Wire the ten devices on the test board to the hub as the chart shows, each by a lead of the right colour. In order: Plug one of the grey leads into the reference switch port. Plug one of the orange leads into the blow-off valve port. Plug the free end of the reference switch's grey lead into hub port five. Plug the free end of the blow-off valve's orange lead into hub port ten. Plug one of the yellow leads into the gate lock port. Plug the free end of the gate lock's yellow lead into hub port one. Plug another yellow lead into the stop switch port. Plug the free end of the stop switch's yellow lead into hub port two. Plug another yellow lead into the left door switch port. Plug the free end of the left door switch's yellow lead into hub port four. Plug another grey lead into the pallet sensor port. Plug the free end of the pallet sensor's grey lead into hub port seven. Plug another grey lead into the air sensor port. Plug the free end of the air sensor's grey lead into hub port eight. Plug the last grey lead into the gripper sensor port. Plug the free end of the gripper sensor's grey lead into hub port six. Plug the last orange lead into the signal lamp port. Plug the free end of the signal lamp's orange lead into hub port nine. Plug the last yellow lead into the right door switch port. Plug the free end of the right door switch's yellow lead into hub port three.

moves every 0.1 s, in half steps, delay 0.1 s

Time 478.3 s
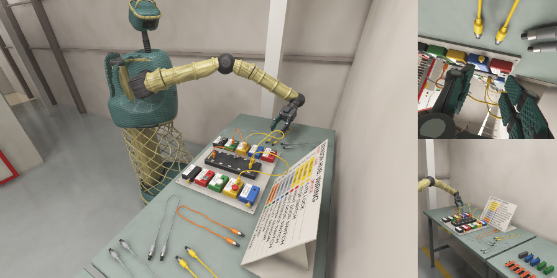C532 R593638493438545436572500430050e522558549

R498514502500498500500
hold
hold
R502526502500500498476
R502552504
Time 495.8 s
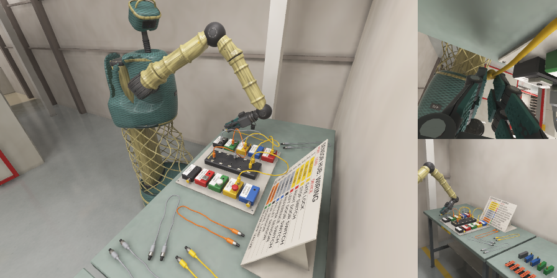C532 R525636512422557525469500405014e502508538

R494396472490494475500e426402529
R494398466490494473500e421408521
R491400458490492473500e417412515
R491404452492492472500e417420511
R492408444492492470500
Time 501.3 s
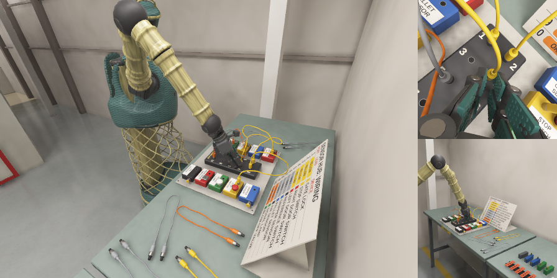C532 R525644430547588495499495400013e431495453

R500502500500498502511
hold
R498500502500500502500
hold
R492488503
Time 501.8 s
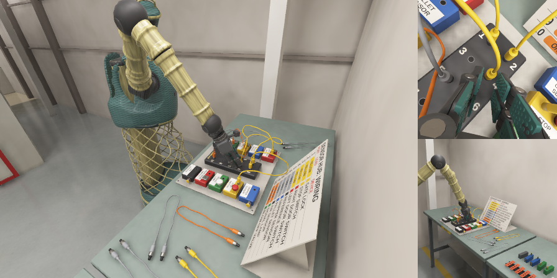C532 R525644430546588495499495400024e432495454

R478458503
R464426506
R454408507500500500503
R452402507500500504500
R456400505501500514500
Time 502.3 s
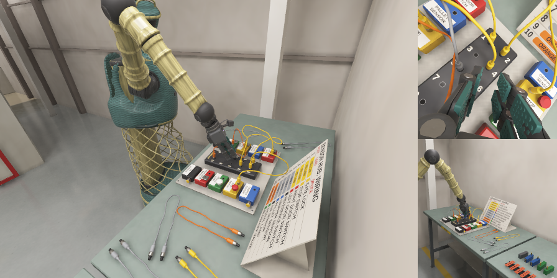C532 R516626431546589495499495400028e418482462

R466400504502500526500
R484396503502500536500
R508396501503502540500
R538404498505502542500
R554414497505500540503
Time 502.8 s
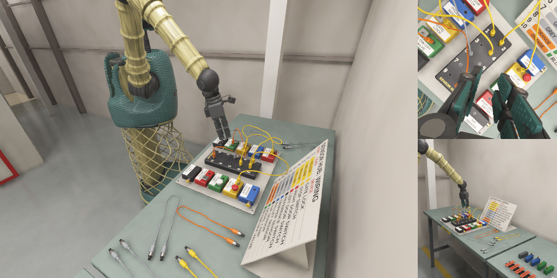C532 R514598432518598497499497400028e428468489

R546418495504500534500
R528428498502500524500e553500543
R510456501e528500524
hold
hold
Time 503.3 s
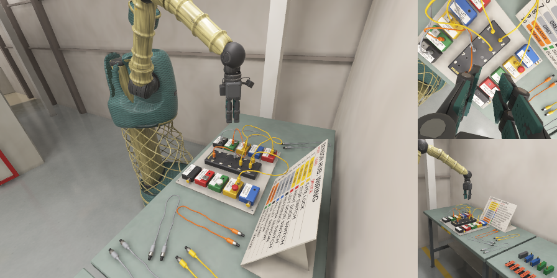C532 R520584431501600499499499400031e439467499

hold
R502500502
hold
hold
hold
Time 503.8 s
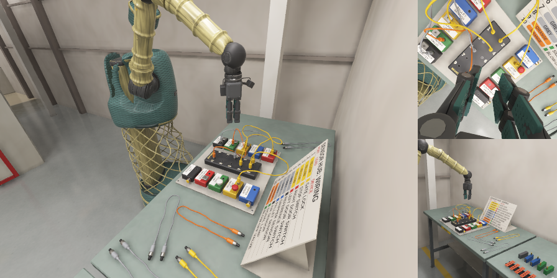C532 R521584431501600499500499400031e440468498

hold
hold
B502500502
B509500512
B521501527
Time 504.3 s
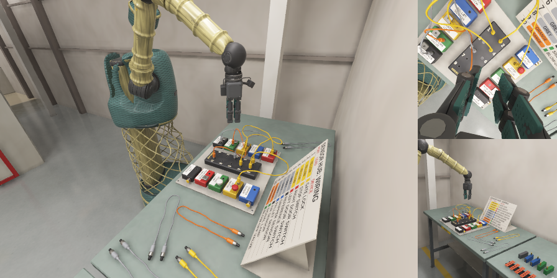C532 R522584432501600499500499400031e440468499

R510502503500500502500 B533501542
R514504507 B543502553
B550503563
B554503568
R500498504 B555503569
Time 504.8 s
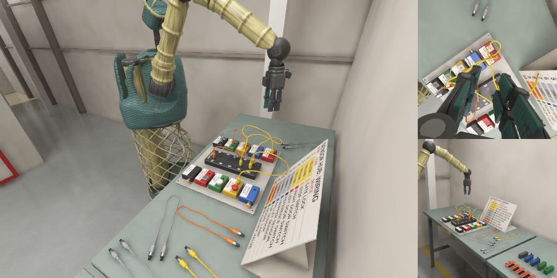C532 R580585464500600499522499402031e486468512

R500498504 B554503568
B548503561
B539502550
R492494499 B528501535
R490494495 B516501519
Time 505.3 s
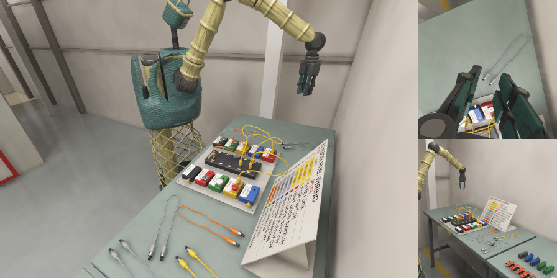C532 R627585505500600499541499409031e525468533

R492496495
R494498494
hold
hold
hold
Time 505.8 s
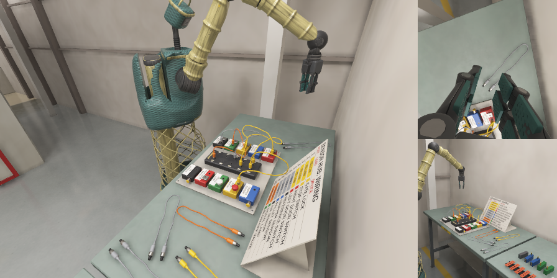C532 R629584507501600499542499409031e527468534

hold
hold
R481492487493506516500 B500500500
R462492472486514533503
R456522465483518541500
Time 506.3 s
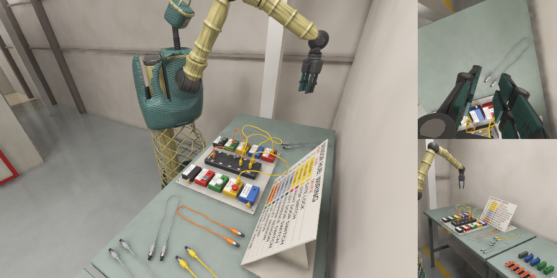C532 R626584505493600496539500408031e529468535

R451558461483518547507
R455580459483518551500
R464588464485520551504
R468594468487520551500
R470596470487518551504
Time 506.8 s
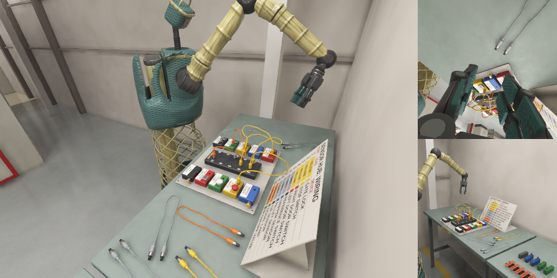C532 R614603494446583489521500402042e557487545

R474600470489518549500
R478602473493518547504
R482602477495516544500
R487598483496514538500
R493584490498510528500
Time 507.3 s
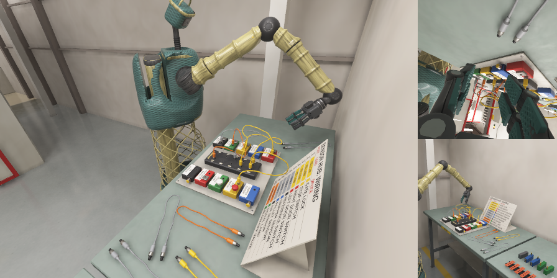C532 R610628488417556494507500400050e578515542

R496564494499506518500
R496534498501504508500
R496510502500502502500
hold
hold
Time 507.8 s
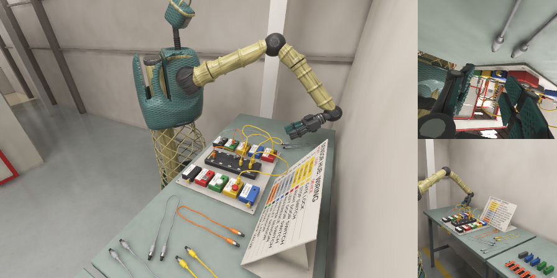C532 R609640487411545498502500400050e587533538

R502528502500500500477
R502558502
R500562502500500502500
R500546502
R498530502
